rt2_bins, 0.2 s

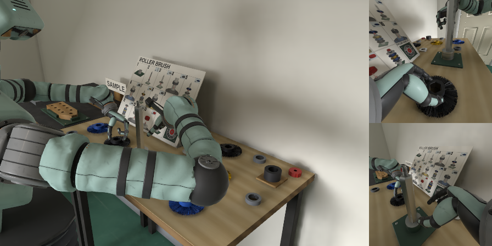R 508 -45 127, -31 60 -74, 88 47 1, 24, tips 14 14 105, 16 64 106, 6 37 57. L 504 180 20, -49 -41 -77, -64 77 0, 27, tips 13 -11 104, 13 -64 105, 5 -37 62. Base. Camera -31 -766 537, 63 67 -39, 73 -68 0

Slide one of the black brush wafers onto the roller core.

0 124 103 117 127 127 138 160 127 125 128 127 131 128 127 128 130 128 128 128 128 128 128 222 129 121 127 129 135 126 128 128 127 128 128 128
